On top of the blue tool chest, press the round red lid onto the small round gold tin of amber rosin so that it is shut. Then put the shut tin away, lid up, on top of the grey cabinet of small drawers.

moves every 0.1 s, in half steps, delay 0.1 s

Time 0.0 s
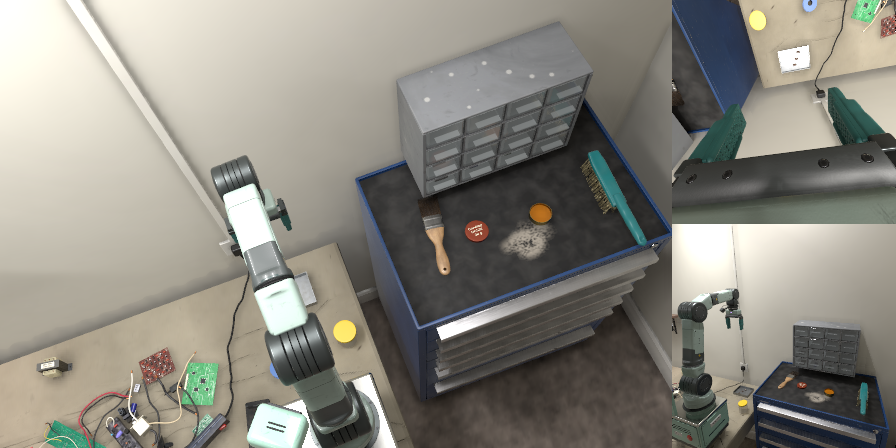C563 R418799398500600500405500467094e447757323

hold
R510504502499496498500
R526512506496490493500
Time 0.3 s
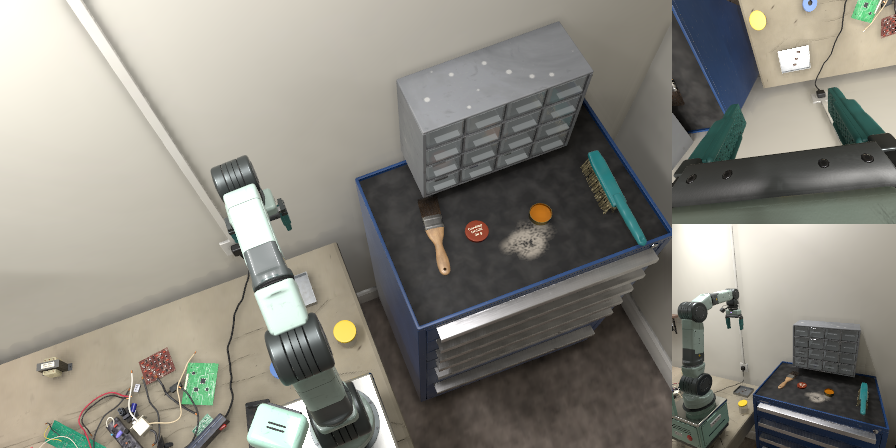C563 R419799398500600500406500466094e447757323

R550522510494482487500
R570530514491476484500
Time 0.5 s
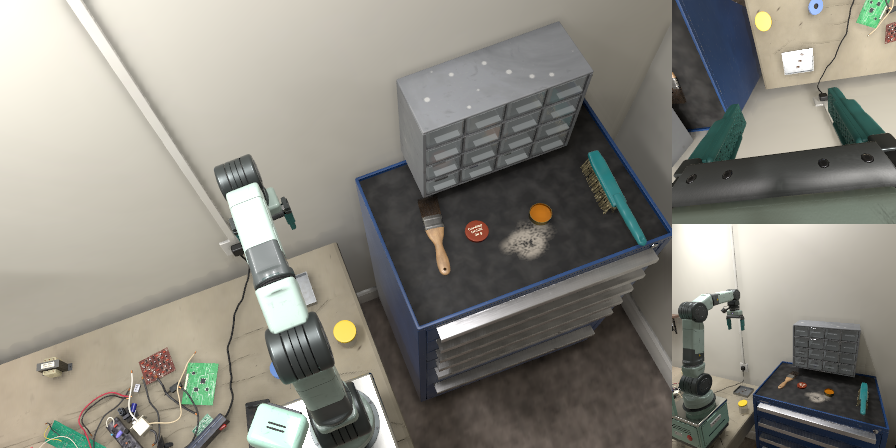C563 R423801399505600498408504461094e447757324

R581536515492472481500
R589540518490470479500
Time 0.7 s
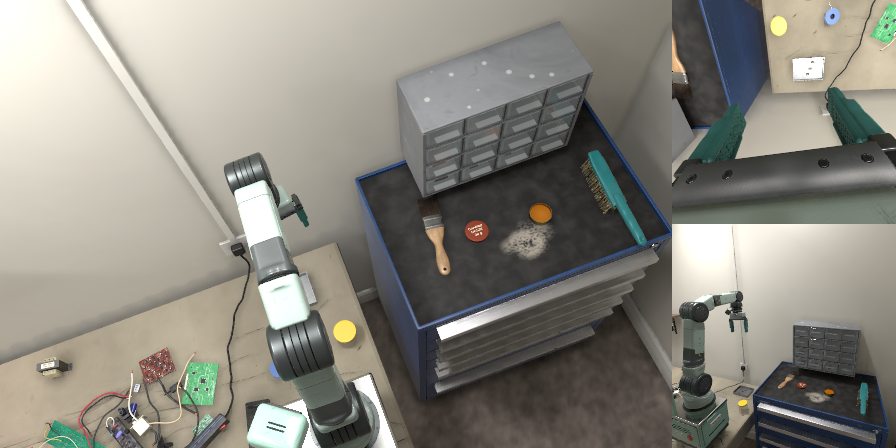C563 R432805400511599495413508452094e447757325

R591540520489468478500
R591540520489470478500
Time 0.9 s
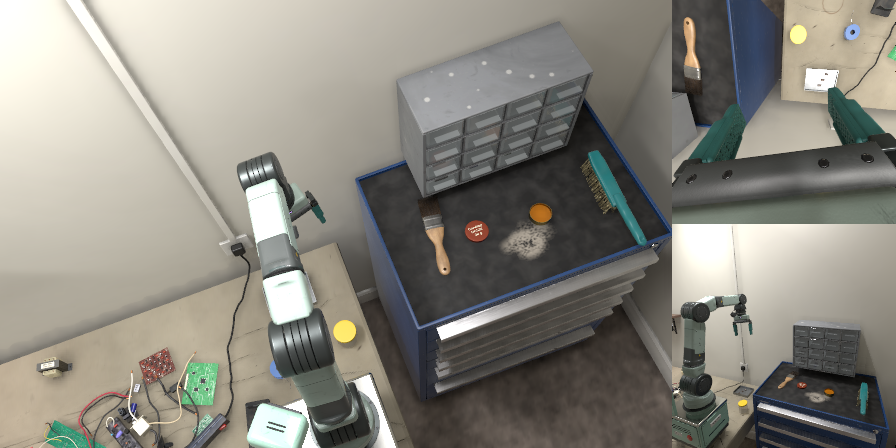C563 R441809402519598493420512442094e448757327

R592540518490468477500
R592538518492468478500
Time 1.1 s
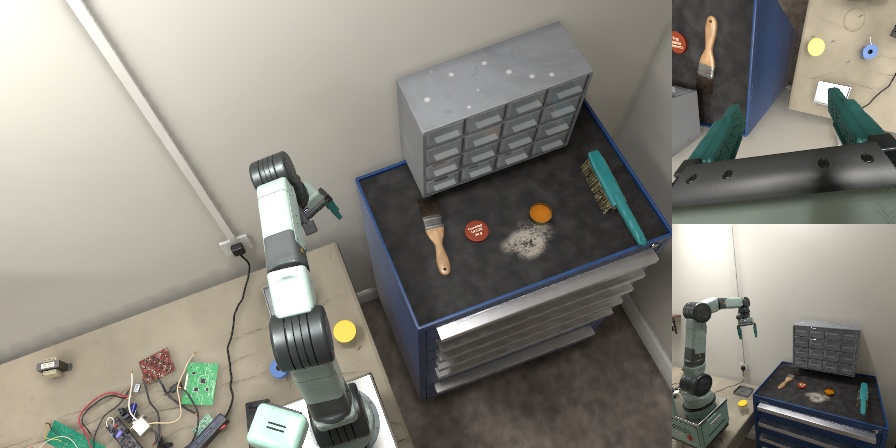C563 R451813404528596492428516433094e448757328

R591538520490470479500
R591540520489470478500
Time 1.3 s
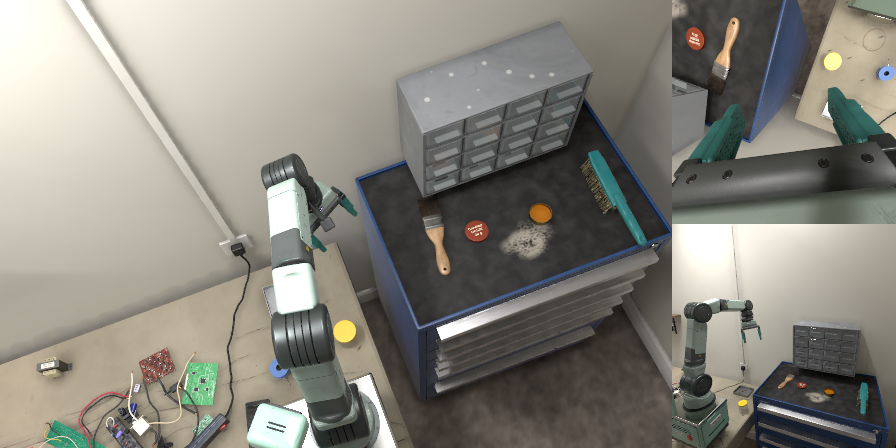C563 R460817406536593492437518425094e448758329

R588540517490468477500
R590538515490468477500
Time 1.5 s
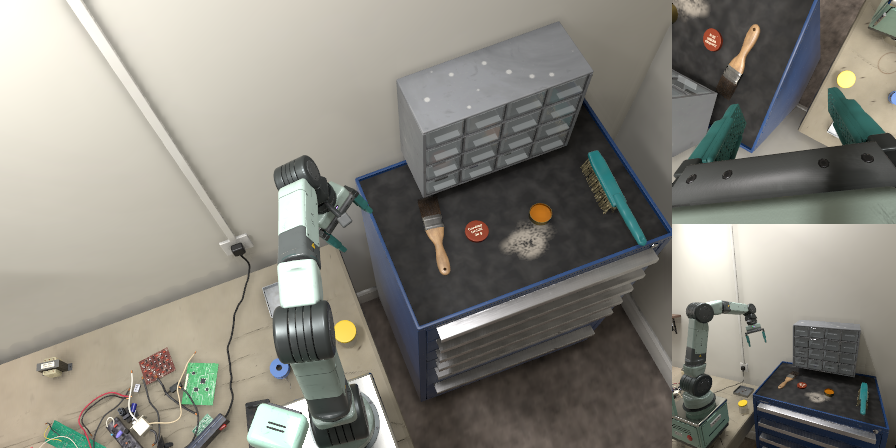C563 R469822408544590493447519417094e449758331

R591536520490468477500
R590536523490468479500
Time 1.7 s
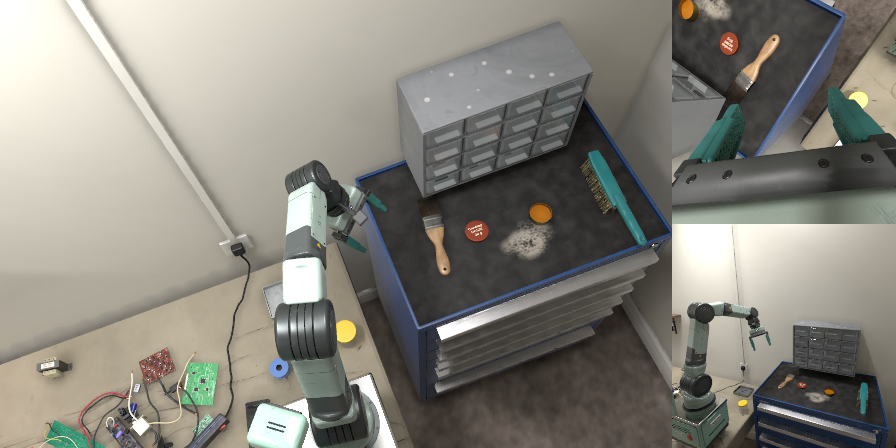C563 R479825410552586495459520411094e450758332

R588536522490468479500
R588536520492470478500
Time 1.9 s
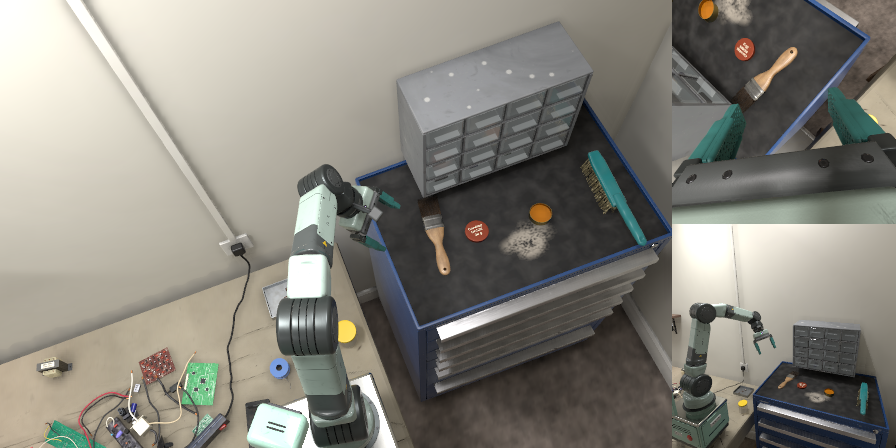C563 R488829412558582498471519406094e450759334

R585536522492470478500
R586536526492468478500
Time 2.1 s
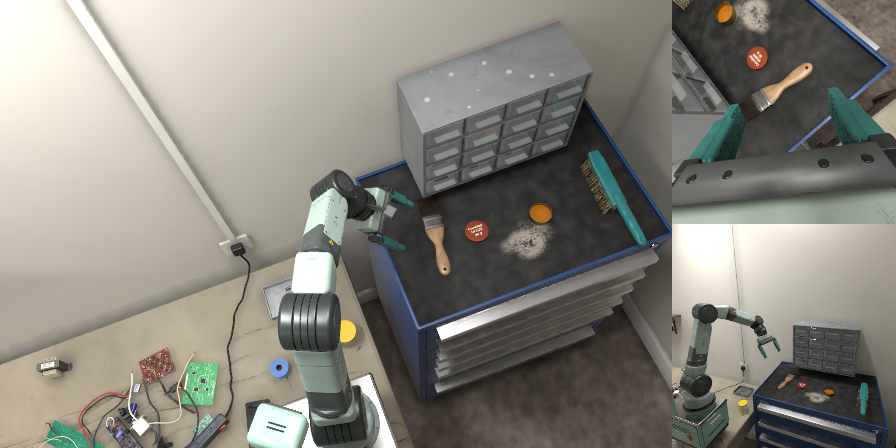C563 R497833414564577502482517403094e451759336

R586538526489468478500
R583538523490468479500
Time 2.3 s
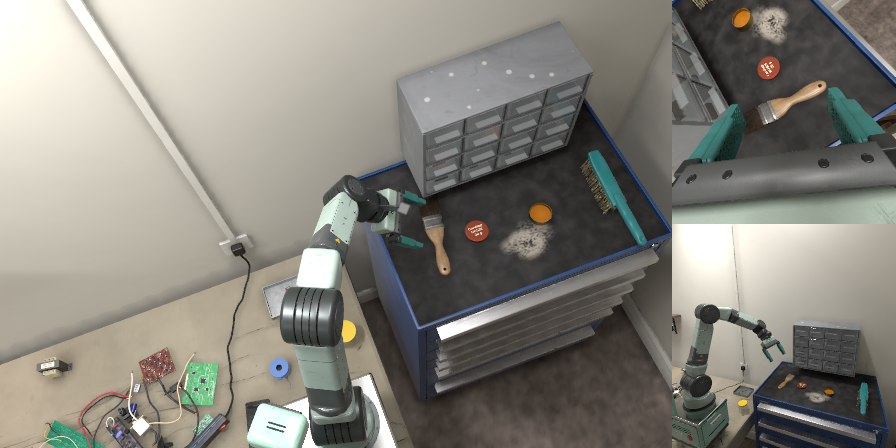C563 R506837417569572507495514401094e452760340

R583544523492468478500
R580548526492468478500
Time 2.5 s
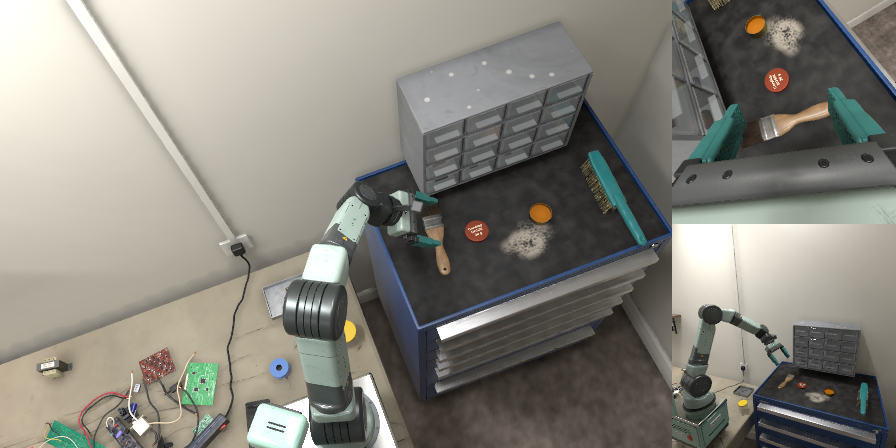C563 R515841419573567512507510401094e453762343

R576554524492470478500
R575554523492470478500
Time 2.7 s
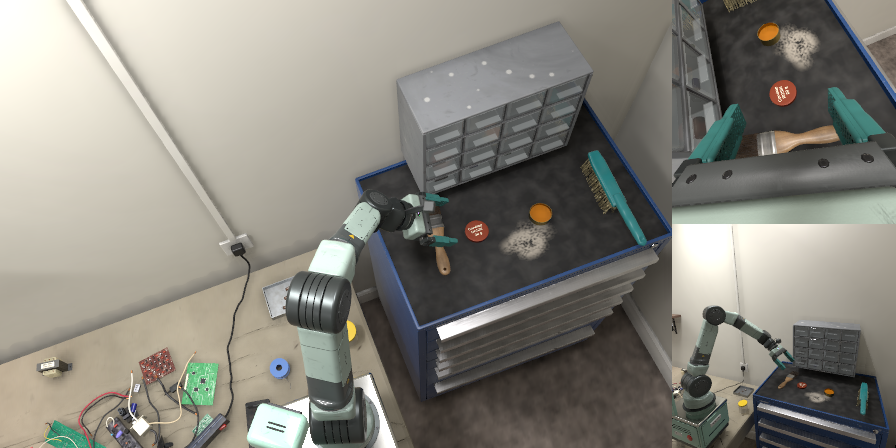C563 R523847421577562518519506402094e454764348

R566558522493474482500
R555558518497484490500
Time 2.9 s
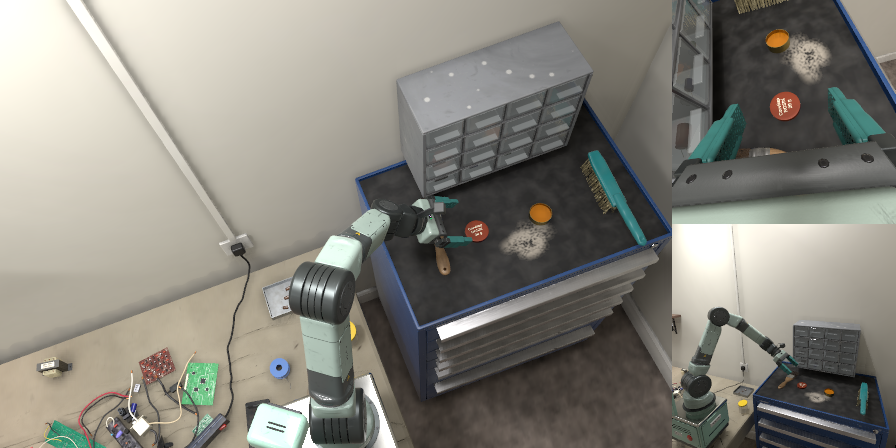C563 R530853424579557524529501404094e456767354

R539550514500494497500
R525538510
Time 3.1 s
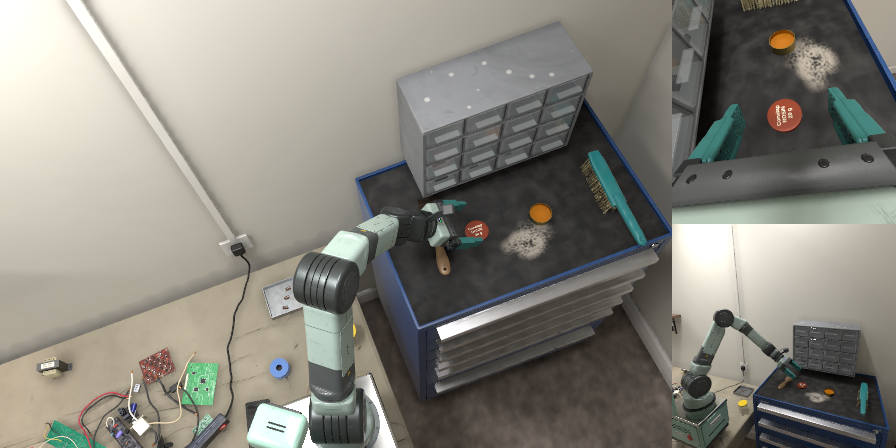C563 R535858425579556525531500405094e457770359

R512524505
hold
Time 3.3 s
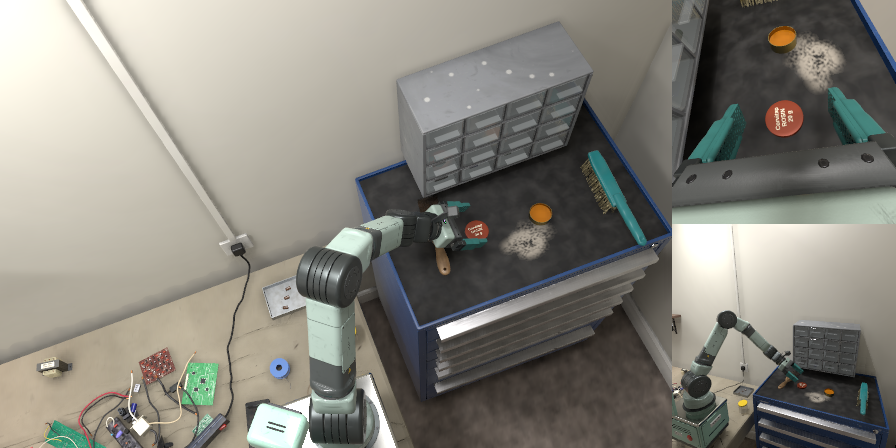C563 R536861426579556526531500405094e457772361

hold
R501500502500500500484
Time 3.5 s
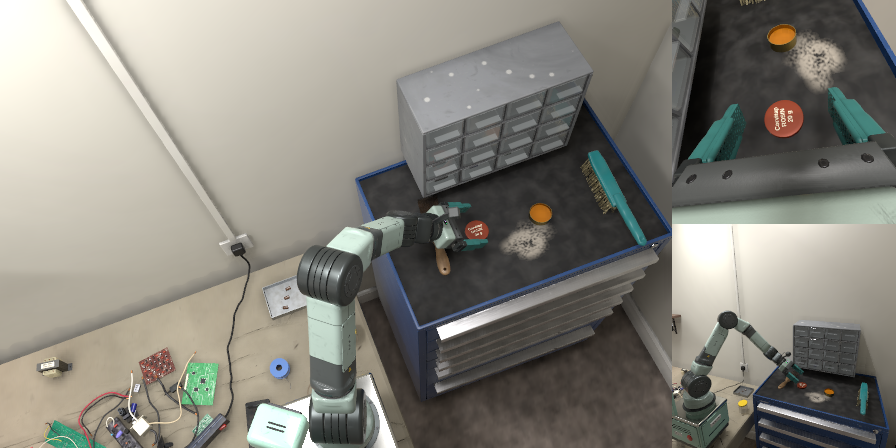C563 R536861425579556526531500405094e457772361

R507512508
R513526512
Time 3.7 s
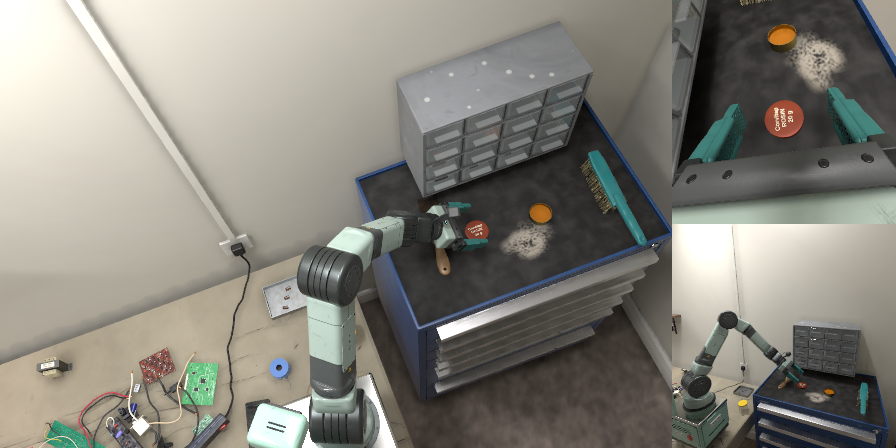C563 R537862426579556526531500405079e458772362

R517538514
R517542514
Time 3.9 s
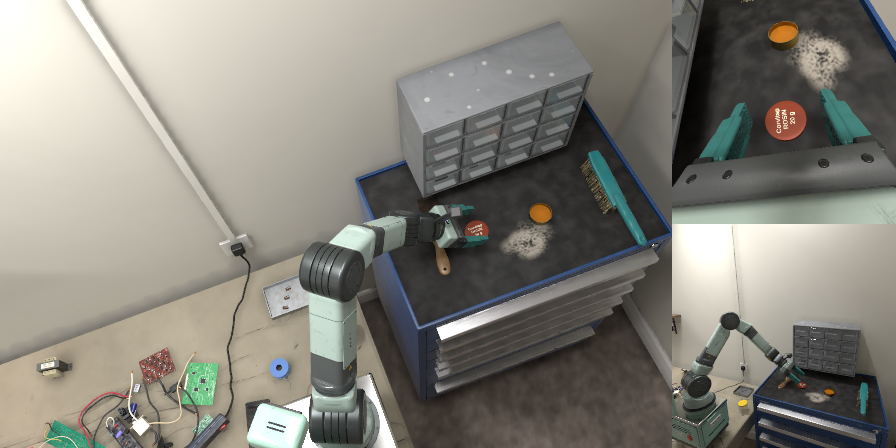C563 R538866427579556526531500405078e459775366

R513542512
R507534508
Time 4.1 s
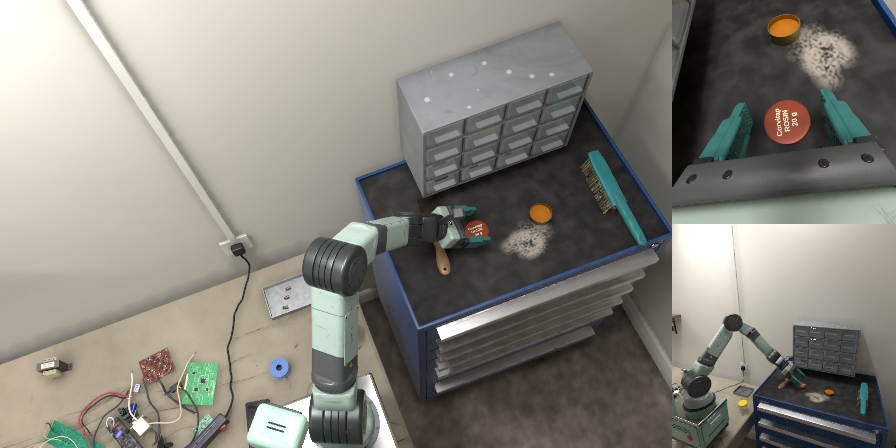C563 R540870429579556526531500405078e459778369

R503526503
R500514500
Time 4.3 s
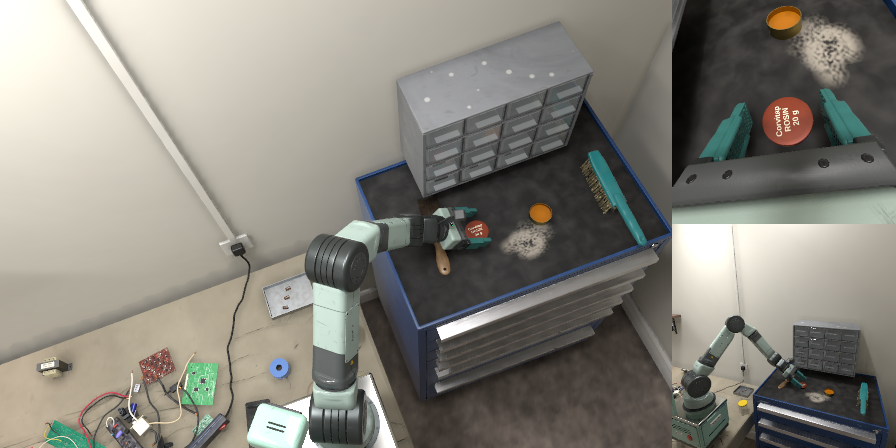C563 R540873429579556526531500405078e460780371

R500508497
hold
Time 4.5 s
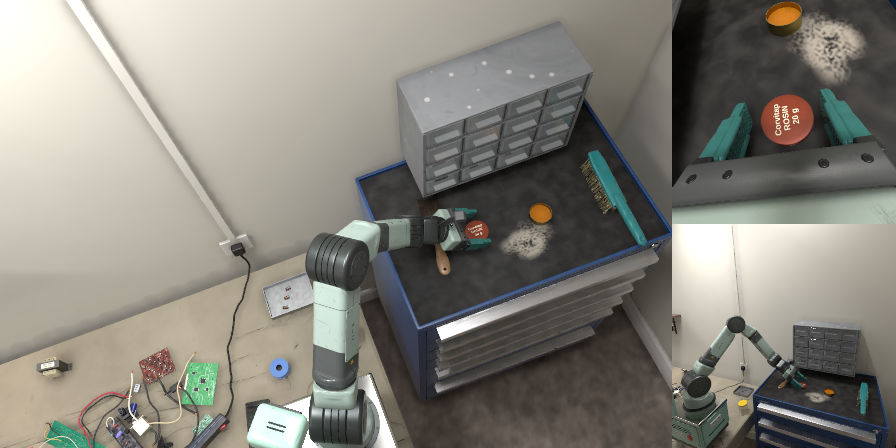C563 R540874429579556526531500405078e460780372

hold
R500500500500500500460
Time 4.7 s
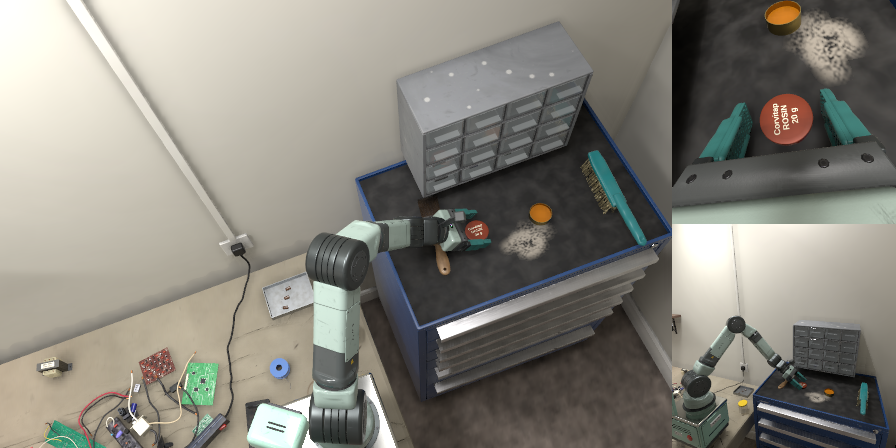C563 R540874429579556526531500405078e460780372

R500500500500500500460
R500500500500500500460
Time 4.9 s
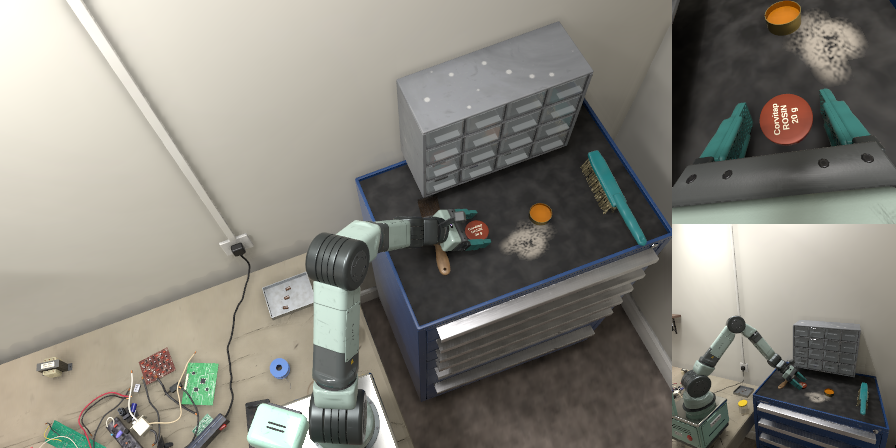C563 R540874429579556526531500405063e460780372

R500500500500500500460
R500500500500500500490
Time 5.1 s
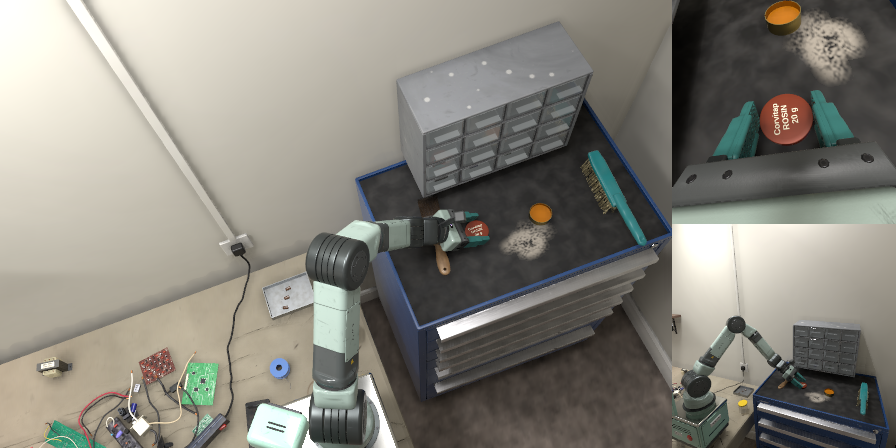C563 R540874429579556526531500405059e460780372

R500500500500500500490
R500500500500500500490
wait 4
R507484502
R520468504
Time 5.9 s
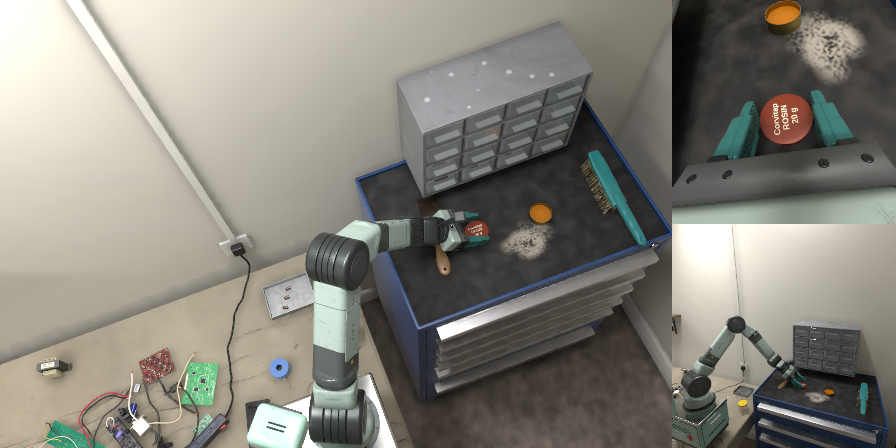C563 R541873429579556526531500405059e460780371

R546456511
R569456520
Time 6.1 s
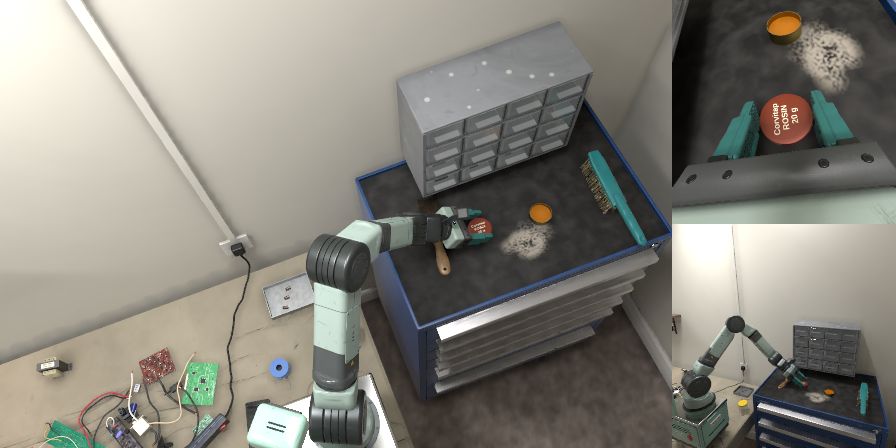C563 R545869430579556526531500405059e461779370

R592470524
R597488525
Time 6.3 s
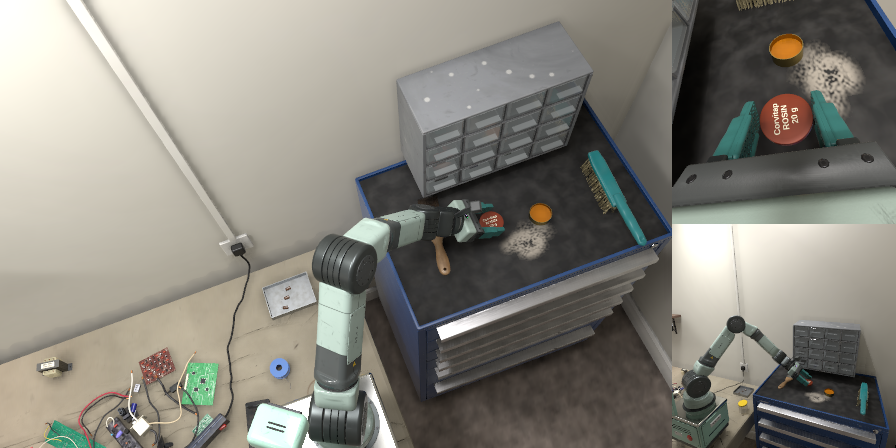C563 R554865433579556526531500405059e466780371

R592500521
R582500519
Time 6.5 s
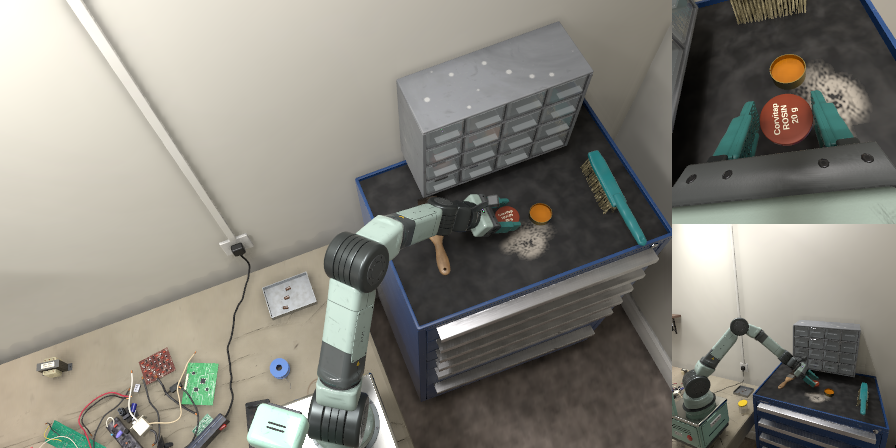C563 R564865435579556525531500405059e472783373

R560500515
R540500510
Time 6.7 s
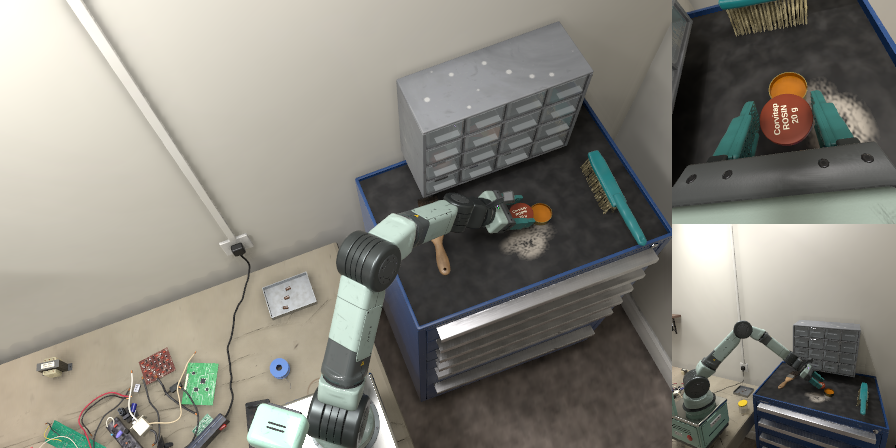C563 R571865436579556526531500405059e477786374

R521502506
hold
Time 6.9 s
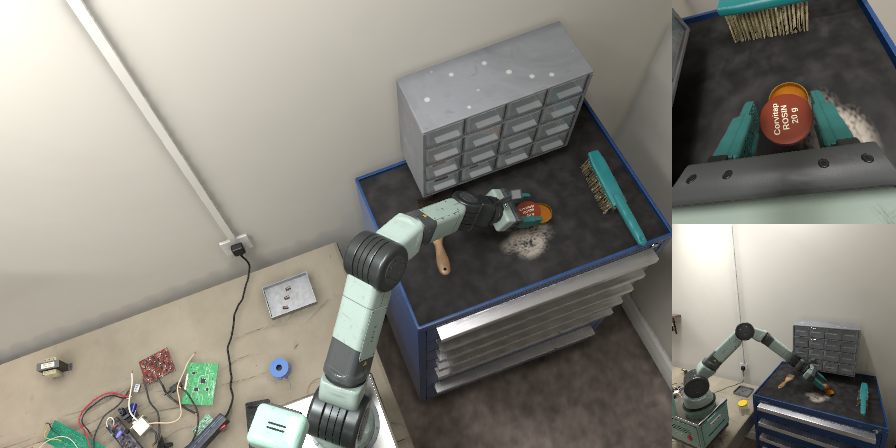C563 R573865437579556526531500405059e479787374

hold
hold
R511502501505500485500e475520526
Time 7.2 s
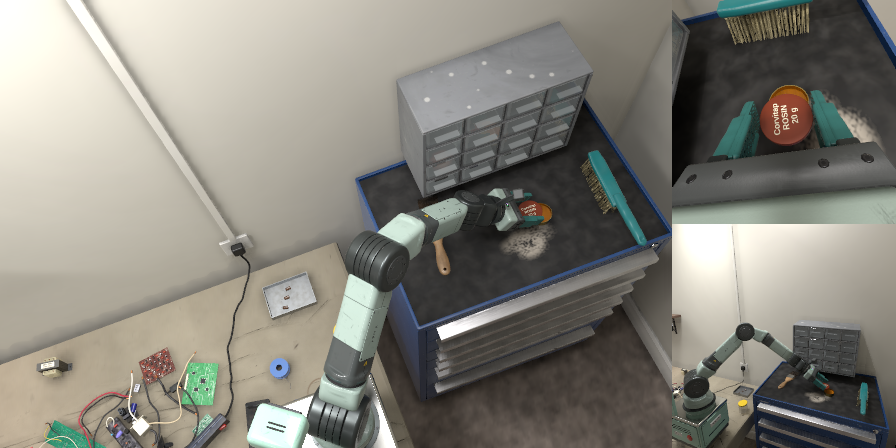C563 R573865437579556526531500405059e479787374

R520506502508500472500e461538547
R521514506510500468500e472546548
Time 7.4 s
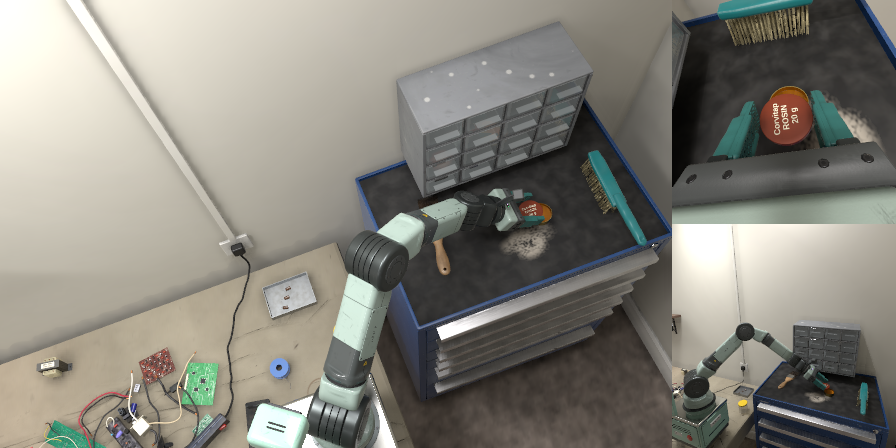C563 R575866437582550527531500405059e475791379

R521512506509500471500e499540530
R519512507507500481500e511530519
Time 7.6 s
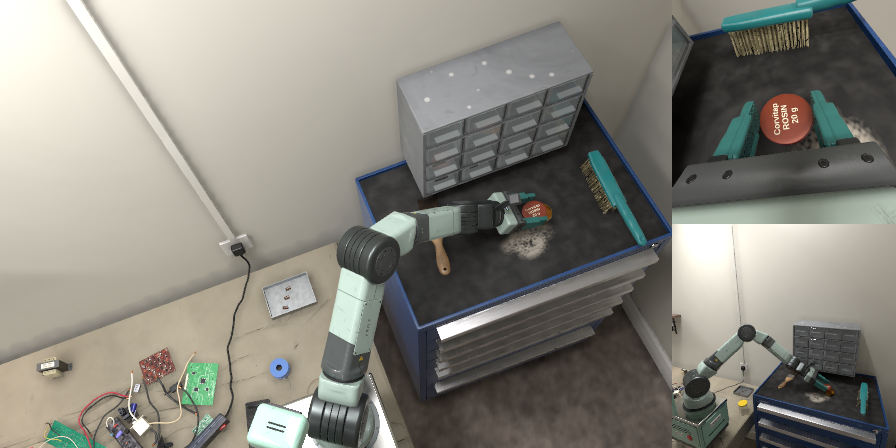C563 R577867437587540528531500405059e474795382

R516508507e512518508
R515504505500500503500e510510502
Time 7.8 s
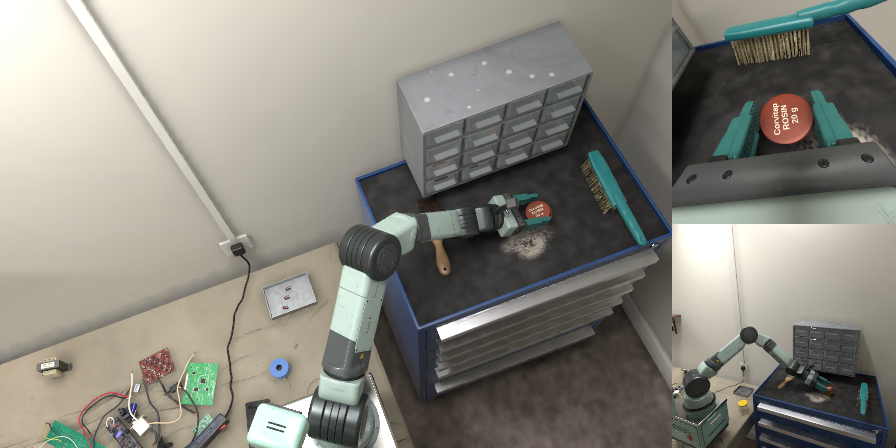C563 R579868438589535529531500405059e475797383

R514504504498500510500e506504500
R513506502494500518500
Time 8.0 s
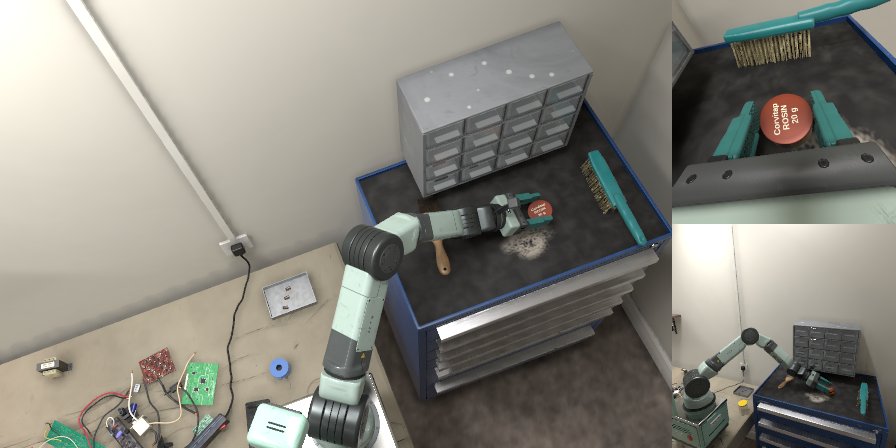C563 R581868439589536529531500405059e476798383

R508508501492500525500
R504508502491500526500
